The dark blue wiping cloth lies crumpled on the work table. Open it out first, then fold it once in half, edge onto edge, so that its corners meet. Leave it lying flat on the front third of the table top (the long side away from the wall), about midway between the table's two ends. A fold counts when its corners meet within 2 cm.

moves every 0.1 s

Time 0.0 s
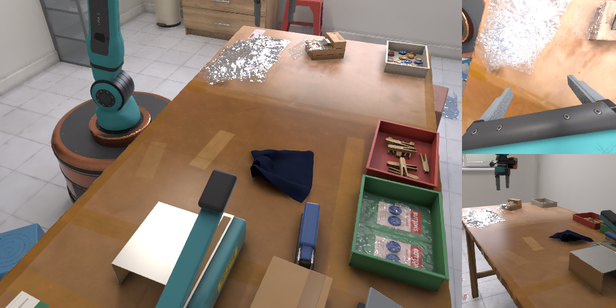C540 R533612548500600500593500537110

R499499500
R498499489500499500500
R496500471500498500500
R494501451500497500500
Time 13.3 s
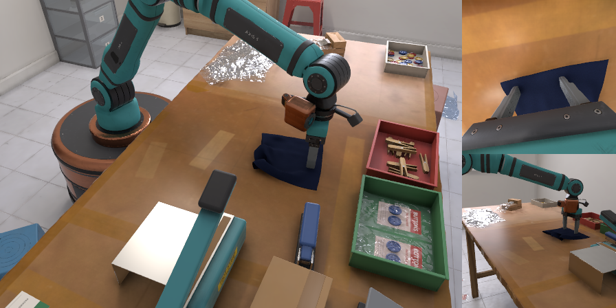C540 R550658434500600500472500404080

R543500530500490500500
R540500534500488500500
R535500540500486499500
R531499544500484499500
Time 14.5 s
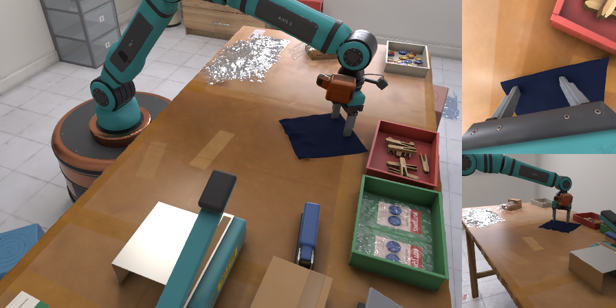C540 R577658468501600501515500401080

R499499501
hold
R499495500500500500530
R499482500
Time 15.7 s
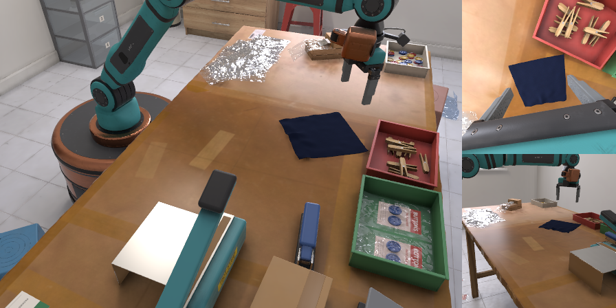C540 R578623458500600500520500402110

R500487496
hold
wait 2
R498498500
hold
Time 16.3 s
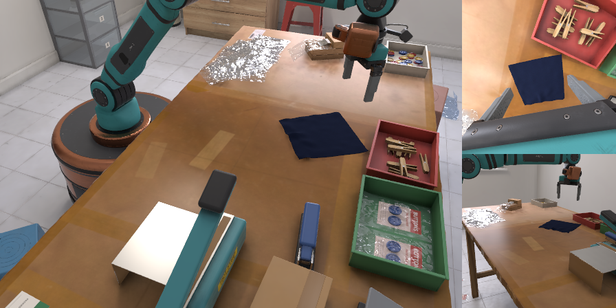C540 R578622458500600500520500402110

R498498499
R498498500500499500500
hold
hold
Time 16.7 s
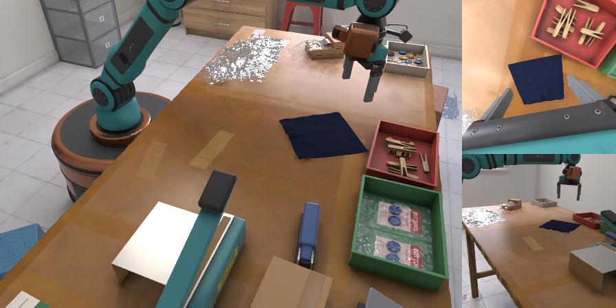C540 R578622457500600500521500402110

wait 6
R499498501
hold
hold
R486508499500501500474
R473519497
R460529495
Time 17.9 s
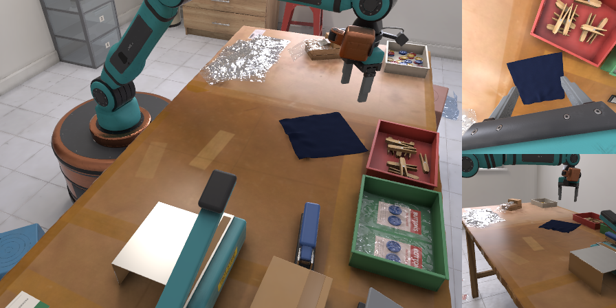C540 R575625457500600500520501402084

R455532494499501500500
R453535494499502500500
R452536494
R452536494
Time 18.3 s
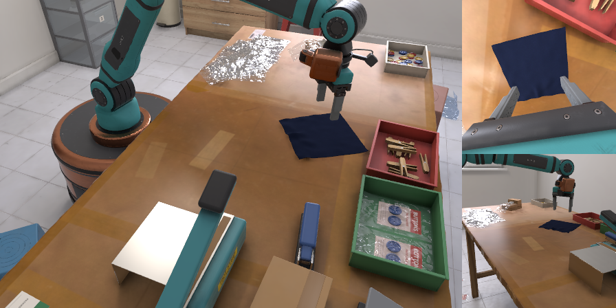C540 R561636455500600500519500402084

R453536494500501500500
R461535496
R471534497500501500500
R485531499
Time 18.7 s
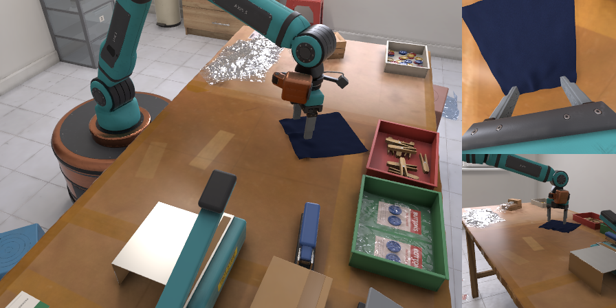C540 R545651453500600500517500401084

R493526499
R498516500
hold
hold
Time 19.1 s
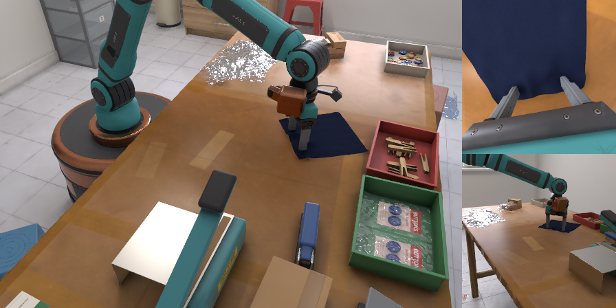C540 R543658453500600500517500401084

hold
R499498500
R499498500500500500513
R499499500
hold
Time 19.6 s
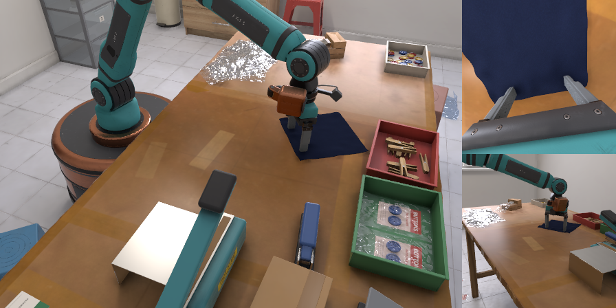C540 R543658453500600500517500401097

hold
R496500500
R482500497500503500500
R464500494500505500500
R448499492500507500500
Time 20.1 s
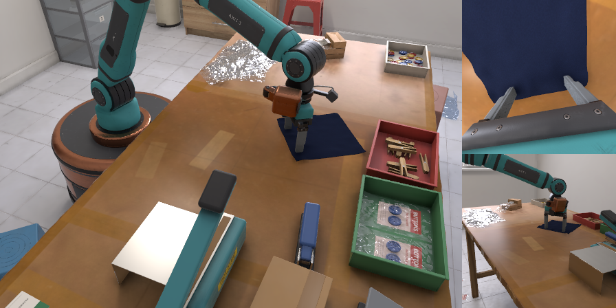C540 R538658452500600500514500401097

R441499492500507500500
R439500491500508500500
R439500491500508500500
R439500491500509500500
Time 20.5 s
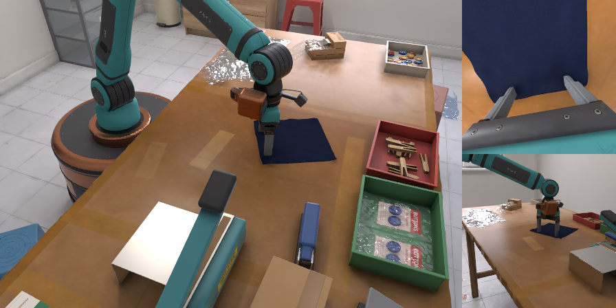C540 R518658449500600500505500400097

R439500493500509500500
R438500496500510500500
R438500499500510501500
R438500502500511501500
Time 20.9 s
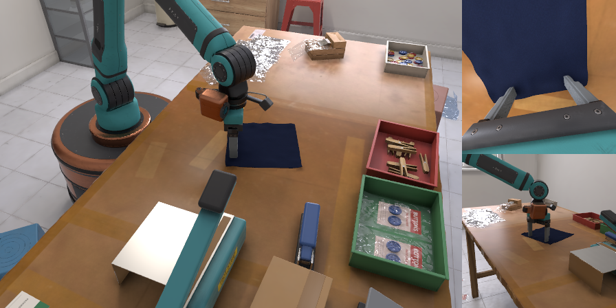C540 R496658447501600500493500400097

R438500505500511501500
R439499509500512500500
R439499511500513500500
R440499512500513501500
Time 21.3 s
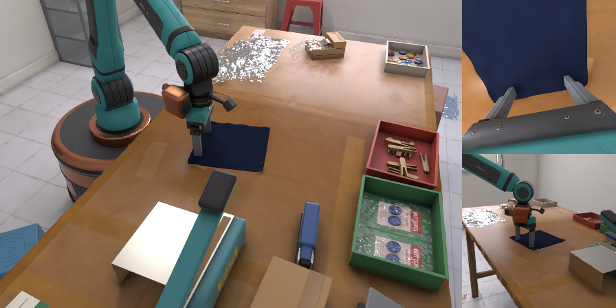C540 R477658449501600500481500402097

R441500512500513501500
R446500511500511501500
R454499510500510500500
R470500506
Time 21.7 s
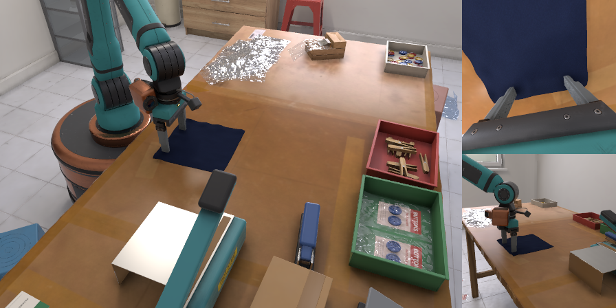C540 R455658453501600500465500406097

R486499503500503501500
R497500501
hold
hold
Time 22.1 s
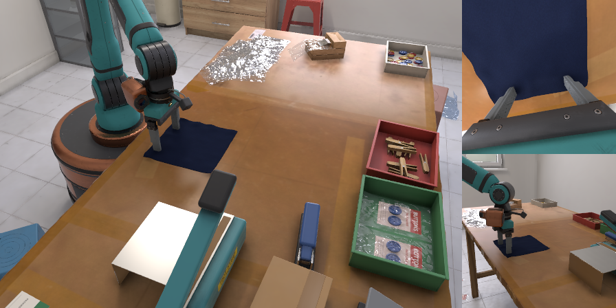C540 R452658454500600500462500407097

R501480501500499500513
R503462502500495500500
R511452504500482500500
R519458507500469500500
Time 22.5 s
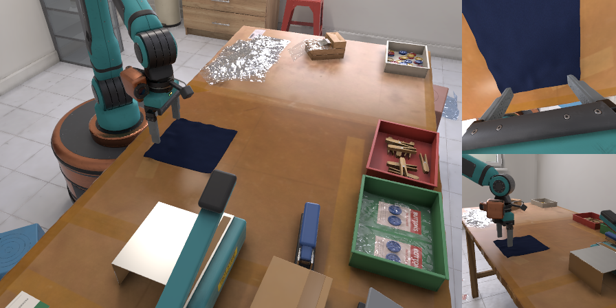C540 R452651454500600500466500406110

R526466509500459500500
R527471510500456500500
R527473511500455499500
R527474510500456499500
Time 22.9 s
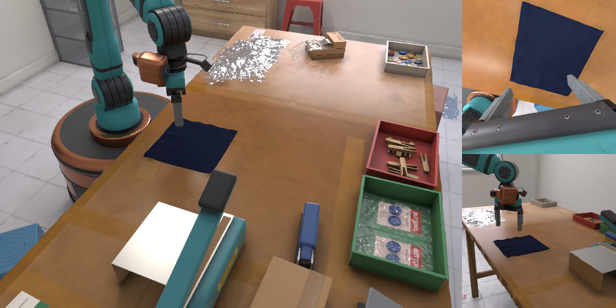C540 R461639457500600500514500401110

R527474510500456499500
R527474510500456500500
R527474510500455500500
R527475510500456500500
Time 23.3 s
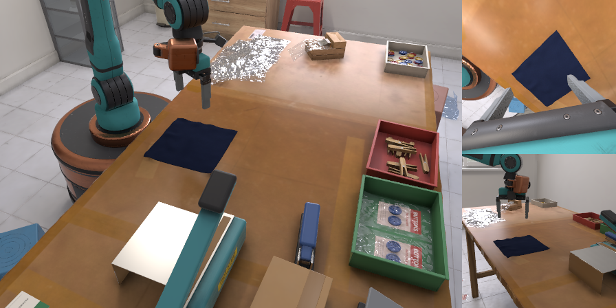C540 R471630460500600500564500423110

R524477509501461499500
R519481508501468499500
R511487505500480499500
hold
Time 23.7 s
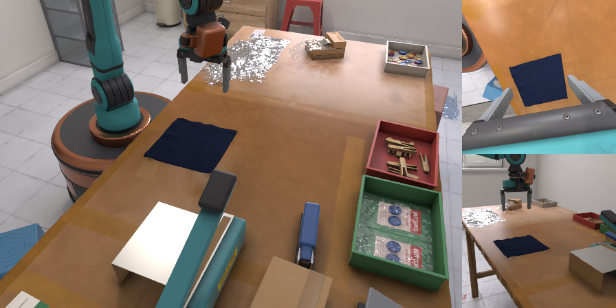C540 R480622463500600500592500460110

R500497501500498500500
hold
hold
hold
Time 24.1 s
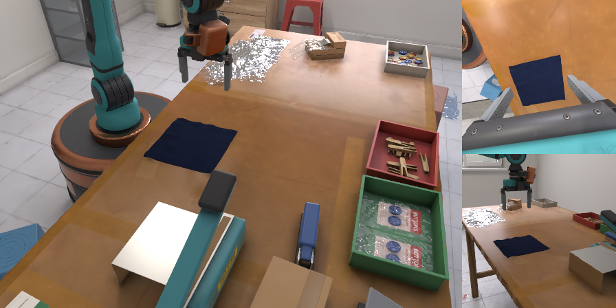C540 R480621464500600500593500464110

hold
hold
R506513499500500499460
R514527498500500499460
R521542496500500500460
